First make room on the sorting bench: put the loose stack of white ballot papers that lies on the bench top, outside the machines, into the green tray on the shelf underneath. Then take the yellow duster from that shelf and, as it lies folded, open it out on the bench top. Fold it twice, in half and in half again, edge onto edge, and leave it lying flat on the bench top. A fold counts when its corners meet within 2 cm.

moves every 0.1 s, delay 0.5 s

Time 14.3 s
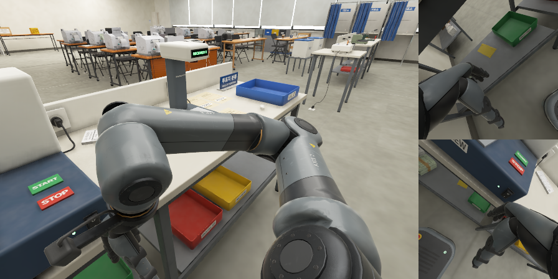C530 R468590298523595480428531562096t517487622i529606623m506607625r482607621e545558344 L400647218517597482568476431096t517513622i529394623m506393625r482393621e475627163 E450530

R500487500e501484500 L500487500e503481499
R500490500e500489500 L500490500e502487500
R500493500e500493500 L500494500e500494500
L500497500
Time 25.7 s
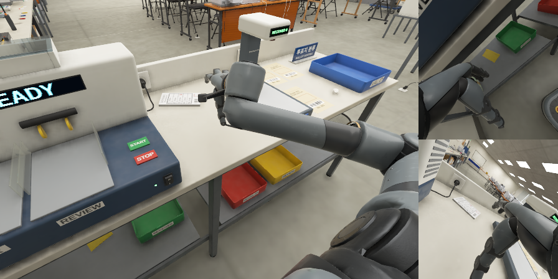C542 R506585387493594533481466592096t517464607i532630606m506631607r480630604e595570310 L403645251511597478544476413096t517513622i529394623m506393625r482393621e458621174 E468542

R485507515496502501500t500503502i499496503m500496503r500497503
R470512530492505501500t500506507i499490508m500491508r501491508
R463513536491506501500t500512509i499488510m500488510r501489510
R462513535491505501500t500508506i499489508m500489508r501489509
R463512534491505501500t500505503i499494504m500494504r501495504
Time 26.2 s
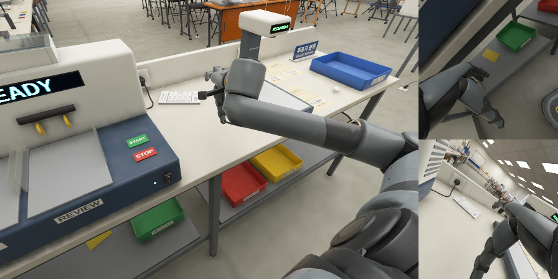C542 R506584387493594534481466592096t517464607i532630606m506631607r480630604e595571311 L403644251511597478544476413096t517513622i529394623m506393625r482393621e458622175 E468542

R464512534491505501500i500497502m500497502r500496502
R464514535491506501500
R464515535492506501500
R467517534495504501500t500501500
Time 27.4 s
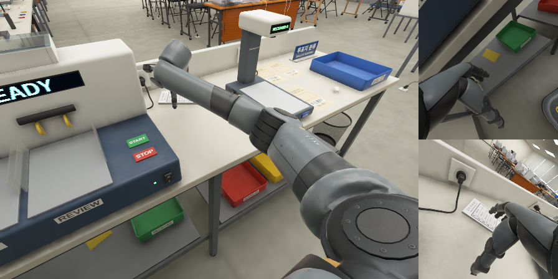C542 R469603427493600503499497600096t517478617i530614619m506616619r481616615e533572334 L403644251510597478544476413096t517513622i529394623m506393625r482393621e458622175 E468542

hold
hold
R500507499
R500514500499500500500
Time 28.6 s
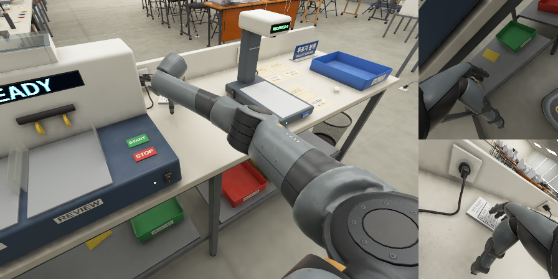C542 R465614432493600502499498600096t517478617i530615618m506616620r481616615e522570333 L403644251511597478544476413096t517513622i529394623m506393625r482393621e458622174 E468542

R501508499497500500500m500498502
R503507495m500497502
R506506490
R510506484
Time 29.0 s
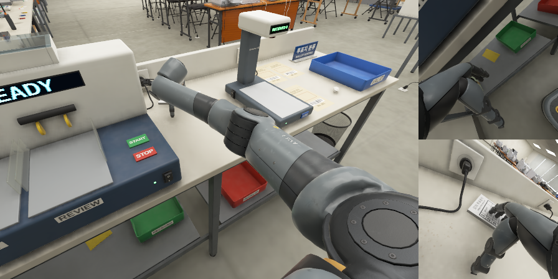C542 R465616433493600503500497600096t517478617i530615618m506618618r481616615e521571333 L403644251511597478544476413096t517513622i529394623m506393625r482393621e458622175 E468542

R512505479m500492503
R513505477m500491503
R512505477m500490504 L500500500
R512505477m500489504
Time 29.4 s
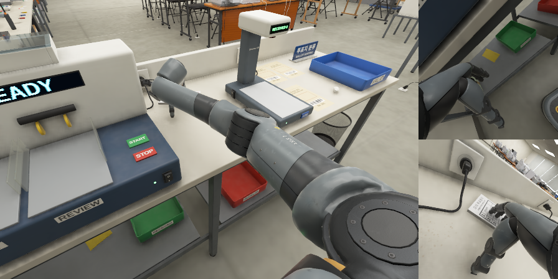C542 R465616432493600504500496600096t517478617i530615618m506620618r481616615e523572333 L403644251511597478544476413096t517513622i529394623m506393625r482393621e458622175 E468542

R512505477
R513505477m500489503e524505497
R512506477m500489503e524503496
R512506477m500489503
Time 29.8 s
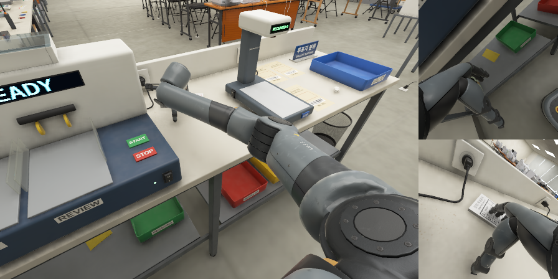C542 R469616424493600504499496600096t517478617i530615618m506621618r481616615e536577333 L403644251511597478544476413096t517513622i529394623m506393625r482393621e458622175 E468542

R512506479
R508506486
R503505494
R501494499
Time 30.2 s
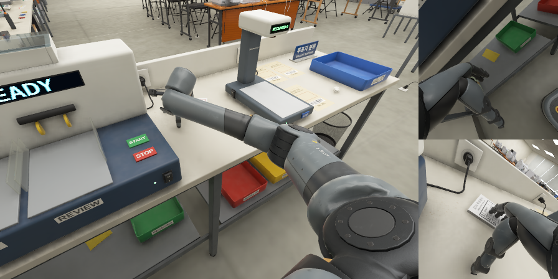C542 R474616415493600504499496600096t517478617i530615618m506618619r481616615e548581331 L403644251511597478544476413096t517513622i529394623m506393625r482393621e458622175 E468542

R501483501
R501479510m500498501
R502482520m500506498
R501488530501500500500m500508498
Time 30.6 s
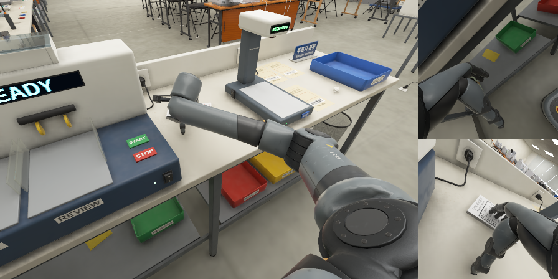C542 R477616407493600504499496600096t517478617i530615618m506616619r481616615e556583329 L403644251511597478544476413096t517513622i529394623m506393625r482393621e458622175 E468542

R501492536502500500500m500506498
R502494538502500500500
R503494536502500500500
R502496522 L500500500
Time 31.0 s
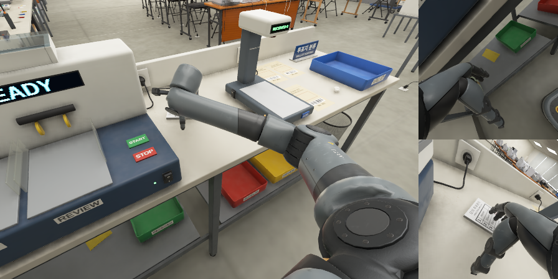C542 R478611408493600502500498600096t517478617i530615618m506608622r481616615e555580330 L403644251511597478544476413096t517513622i529394623m506393625r482393621e458622174 E468542

R500498508
hold
hold
R501512495501500500500
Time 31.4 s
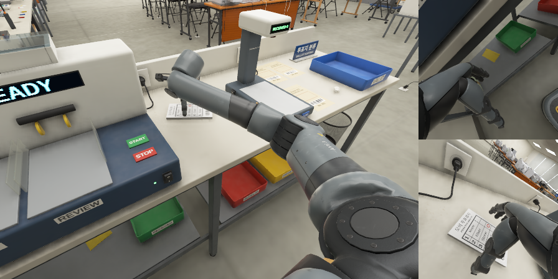C542 R479607422493600502500498600096t517478617i530615618m506616620r481616615e546575333 L403644251511597478544476413096t517513622i529394623m506393625r482393621e458622174 E468542

R501523492
R501524493
R500519497
R500516499
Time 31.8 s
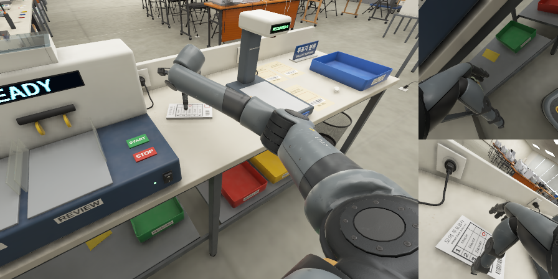C542 R479605428493600503499497600096t517478617i530615618m506616619r481616615e542573334 L403644251511597478544476413096t517513622i529394623m506393625r482393621e458622174 E468542

R500514500e502502499
R500508500
R500502500
hold
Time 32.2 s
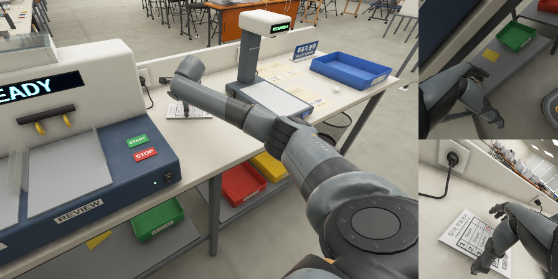C542 R480613426493600504499496600096t517478617i530615618m506616619r481616615e545577333 L403644251511597478544476413096t517513622i529394623m506393625r482393621e458622174 E468542

hold
R500501500t500501500
R500502500
hold
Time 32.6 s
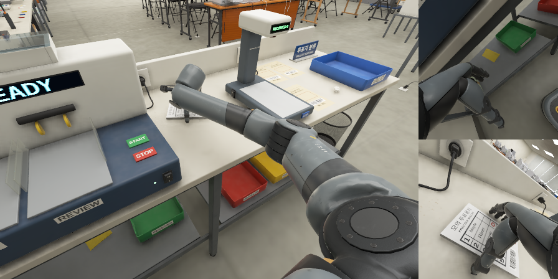C542 R480618426493600504499496600096t517478617i530615618m506616619r481616615e545578332 L403644251511597478544476413096t517513622i529394623m506393625r482393621e458622174 E468542

hold
R500503500
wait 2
Rt500504503i499495503m500495503r500496503
hold
R500503500t500505503i499495503m500495503r500496503
Rt500501500i499495503m500494503r501495503
Rt500500499i499495503m500494503r501494503
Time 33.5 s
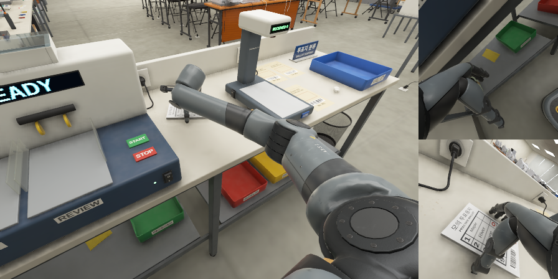C542 R480618426493600504499496600096t517479617i530615618m506616619r481616615e545578332 L403644251511597478544476413096t517513622i529394623m506393625r482393621e458622175 E468542

Ri499494503m500493503r501494502
Rt500505502i499495502m500492502r501494501
Rt500505503m500492502r500495500
Rr500496500
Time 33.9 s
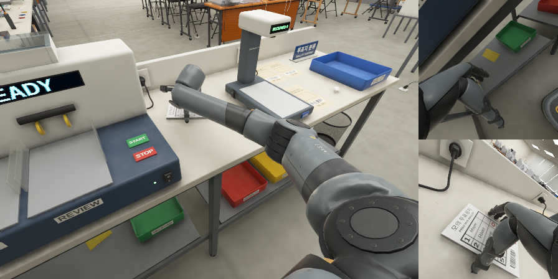C542 R480618426493600504499496600096t517480618i529610621m506614622r482612619e545578333 L403644251511597478544476413096t517513622i529394623m506393625r482393621e458622175 E468542

Rt500506503i500501499r500496500
Rt500507503m500494501r500495500
Rt500508503m500494501
Rt500508503r500495500
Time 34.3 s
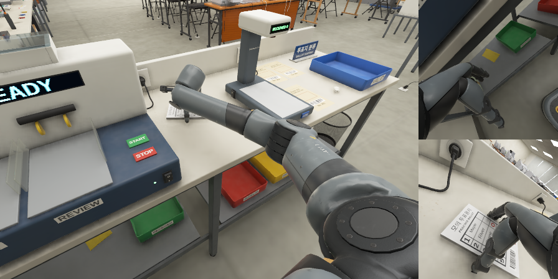C542 R479618426493600505499495600096t517480618i529603625m506612623r482604621e545579332 L403644251511597478544476413096t517513622i529394623m506393625r482393621e458622175 E468542

Rt500504502i500502500m500501500r500502500
Rt500510503i500499500m500498500
Rt500516505i500495502m500496501
Rt500520505i500492502m500495501r500499500
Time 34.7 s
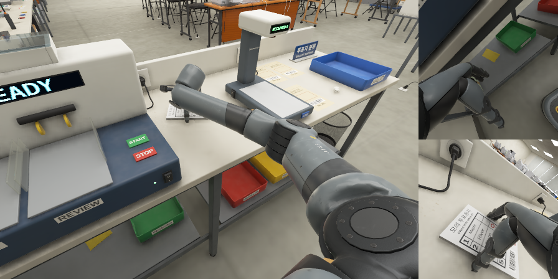C542 R479618426493600505499495600096t517482620i529601625m506609623r483598621e545578333 L403644251511597478544476413096t517513622i529394623m506393625r482393621e458622175 E468542

Rr500497500
Rt501519505i499489502m500494502
Rr500496501
Ri499490501
Rt501520505i499491501
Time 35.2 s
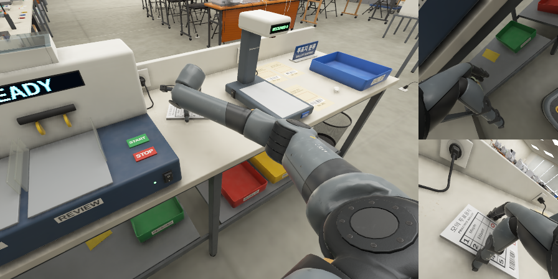C542 R479618426493600504499495600096t517484620i529601625m506609623r483600621e545578333 L403644251511597478544476413096t517513622i529394623m506393625r482393621e458622175 E468542

hold
R501504500
R501498500
R501492500
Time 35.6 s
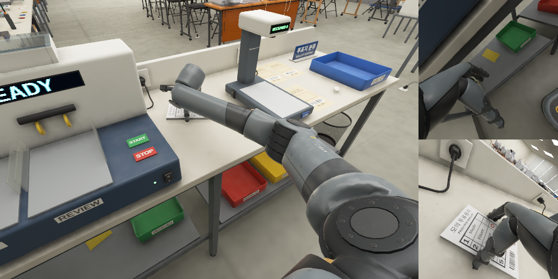C542 R479617426493600505500495600096t516485621i528599626m506606624r483599621e545578333 L403644251511597478544476413096t517513622i529394623m506393625r482393621e458622175 E468542

R501486500m500499500r500498500
R503482497m500499500
R507480491
R512481486
R516480483
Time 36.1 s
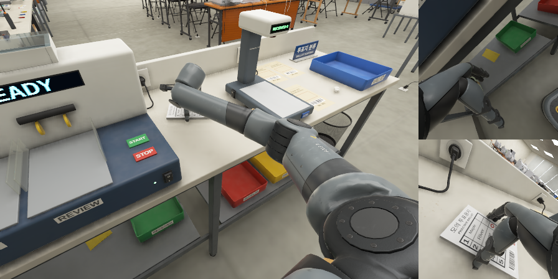C542 R480617426493600504500495600096t516486621i528599626m506603625r483599621e545578332 L403644251511597478544476413096t517513622i529394623m506393625r482393621e458622174 E468542

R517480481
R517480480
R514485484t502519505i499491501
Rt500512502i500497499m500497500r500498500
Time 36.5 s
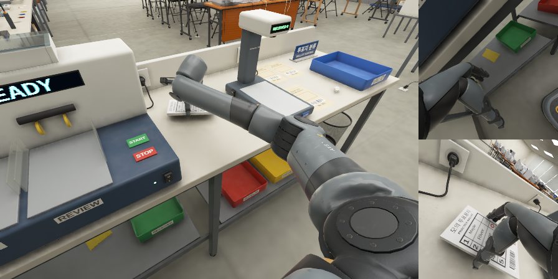C542 R482609423493600505499495600096t516486621i528599626m506602625r483599621e548577333 L403644251511597478544476413096t517513622i529394623m506393625r482393621e458622174 E468542

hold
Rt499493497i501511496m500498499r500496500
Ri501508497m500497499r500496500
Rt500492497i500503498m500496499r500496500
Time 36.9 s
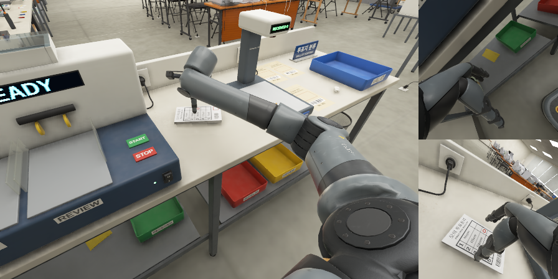C542 R489601415493600505500495600078t517501625i527588628m506602625r483597621e559576331 L403644251511597478544476413096t517513622i529394623m506393625r482393621e458622175 E468542

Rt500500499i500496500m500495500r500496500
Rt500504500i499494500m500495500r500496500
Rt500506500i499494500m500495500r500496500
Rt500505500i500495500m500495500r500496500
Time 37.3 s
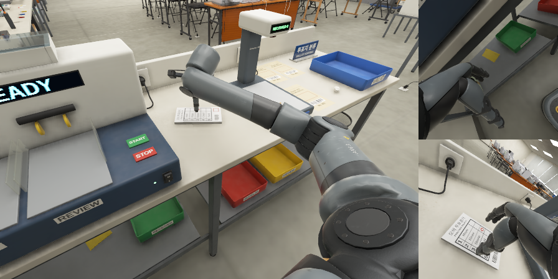C542 R490600414493600504499495600075t517504625i528593626m506599625r483594621e561576330 L403644251511597478544476413096t517513622i529394623m506393625r482393621e458622174 E468542

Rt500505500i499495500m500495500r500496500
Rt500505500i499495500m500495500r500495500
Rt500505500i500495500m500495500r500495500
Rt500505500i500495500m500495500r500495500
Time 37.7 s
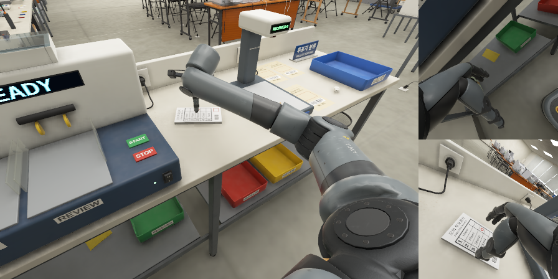C542 R490600414493600504499496600073t517502624i527589625m506593624r484589621e561575330 L403644251511597478544476413096t517513622i529394623m506393625r482393621e458622174 E468542

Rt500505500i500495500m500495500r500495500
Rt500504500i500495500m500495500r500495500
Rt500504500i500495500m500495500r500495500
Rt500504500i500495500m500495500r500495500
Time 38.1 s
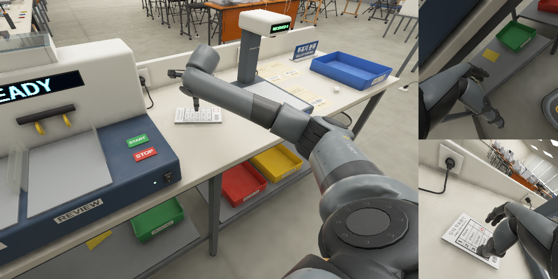C542 R490600414493600504499496600060t517508624i527583625m506587624r484584621e561575330 L403644251511597478544476413096t517513622i529394623m506393625r482393621e458622175 E468542

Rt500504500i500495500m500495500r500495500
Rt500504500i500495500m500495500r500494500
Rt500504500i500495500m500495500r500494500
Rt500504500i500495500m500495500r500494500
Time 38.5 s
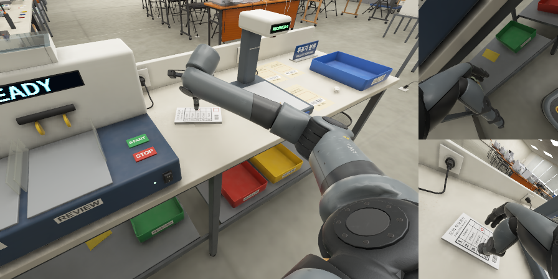C542 R490600414493600504499496600049t517513624i526577625m506580624r485578621e561575330 L403644251511597478544476413096t517513622i529394623m506393625r482393621e458622175 E468542

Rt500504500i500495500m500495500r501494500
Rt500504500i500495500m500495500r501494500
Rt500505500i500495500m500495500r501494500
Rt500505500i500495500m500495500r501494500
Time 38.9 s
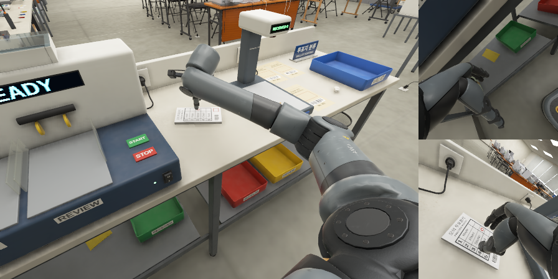C542 R490600414493600504499496600038t517518624i526571625m506574624r485571621e561575330 L403644251511597478544476413096t517513622i529394623m506393625r482393621e458622175 E468542

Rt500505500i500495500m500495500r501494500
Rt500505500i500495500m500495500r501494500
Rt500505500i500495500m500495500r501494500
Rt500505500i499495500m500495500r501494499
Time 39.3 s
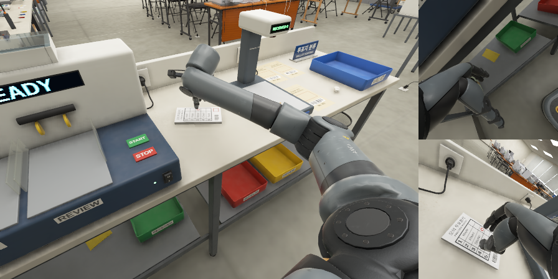C542 R490600414493600504499496600027t517523624i525564625m506568624r486564621e561575330 L403644251511597478544476413096t517513622i529394623m506393625r482393621e458622175 E468542

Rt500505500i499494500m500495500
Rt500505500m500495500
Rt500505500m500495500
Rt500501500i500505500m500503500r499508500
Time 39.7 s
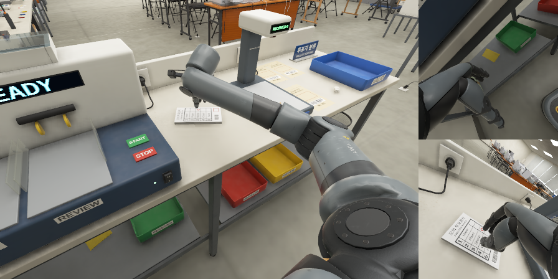C542 R490600414493600504499496600015t517529624i525558625m506562625r487556621e561575330 L403644251511597478544476413096t517513622i529394623m506393625r482393621e458622175 E468542

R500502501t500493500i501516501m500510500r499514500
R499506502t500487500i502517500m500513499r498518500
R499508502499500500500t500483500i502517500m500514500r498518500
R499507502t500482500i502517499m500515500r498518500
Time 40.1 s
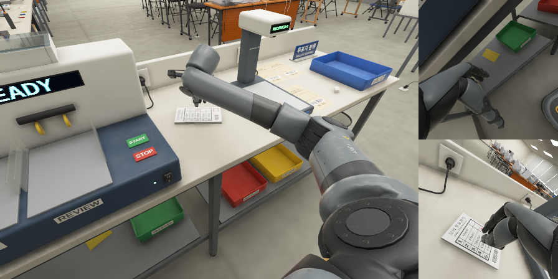C542 R490600414493600504499496600003t517535624i524552625m506555625r487551621e561575330 L403644251511597478544476413096t517513622i529394623m506393625r482393621e458622175 E468542

R499507502t500482500i502518500m500517501r498517500
R499507502t500482500i502518500m500519501r499516501
R499507502499500500500t500482500i502517500m500521500r498517500
R499507502t500483499i502516499m500520499r498518500
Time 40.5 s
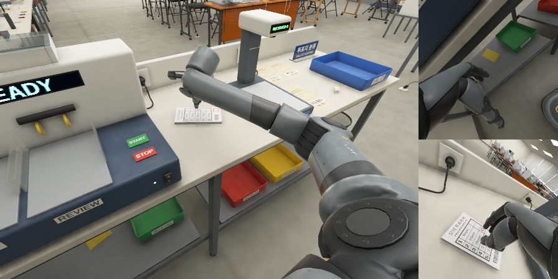C542 R489602415493600504499496600022t517527624i525567625m506565624r486567621e561576330 L403644251511597478544476413096t517513622i529394623m506393625r482393621e458622175 E468542

R499507502499500500500t500483497i502516497m500519498r498518498
R499507502t500482493i502516494m500518495r498517495
R499507502i501512494m500513495r499512495
R499507502
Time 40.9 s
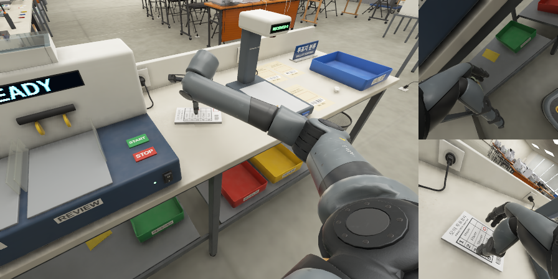C542 R489605416493600503499497600067t517505624i527590625m506587625r484589621e560577330 L403644251511597478544476413096t517513622i529394623m506393625r482393621e458622175 E468542

R499505501499500500500
hold
hold
hold
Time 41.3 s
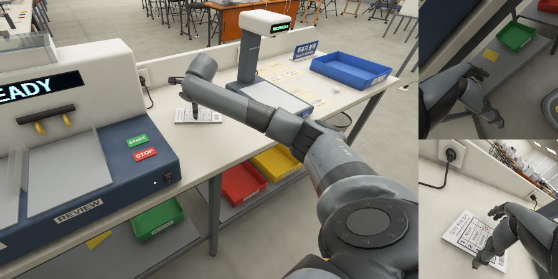C542 R489608417493600502499498600096t517483620i530610621m506612622r482612618e558578330 L403644251511597478544476413096t517513622i529394623m506393625r482393621e458622174 E468542

R501505500
R501511500
R500514500
R500513500
R500514499
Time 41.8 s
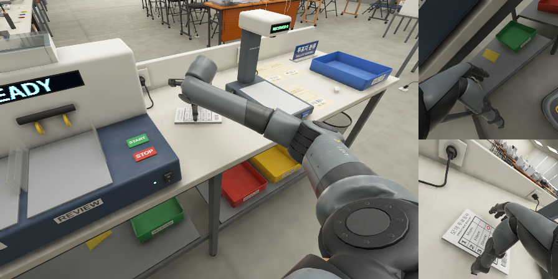C542 R488610417493600501499499600096t517478617i530615618m506616620r481616616e558578330 L403644251511597478544476413096t517513622i529394623m506393625r482393621e458622175 E468542

R500513499
R499508500
hold
hold
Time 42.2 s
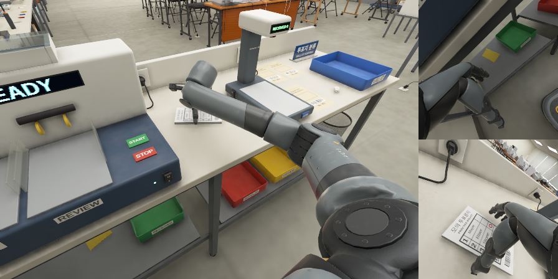C542 R488614417493600501499499600096t517478617i530615618m506616620r481616616e558580330 L403644251511597478544476413096t517513622i529394623m506393625r482393621e458622174 E468542

Rt500502501i500498502m500497502r500497502
Rt500504502i499496503m500495503r501495503
Ri499494503m500494503r501494503
Ri499492504m500493503r501494503
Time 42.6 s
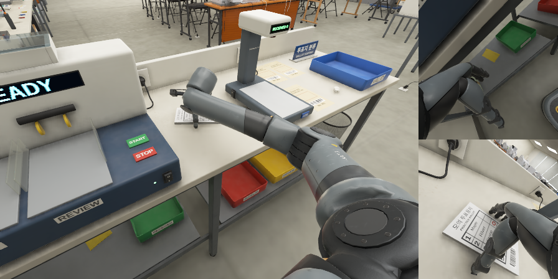C542 R488618417493600502499498600096t517478617i530615618m506617619r481616616e557582329 L403644251511597478544476413096t517513622i529394623m506393625r482393621e458622175 E468542

Rt500501500i499494503m500493503r500495502
R500503499i499495502m500493503r500496502
Rt500504502i499495501m500492503r500496501
Ri500501500m500492503r501494500
Rt500504503m500492503
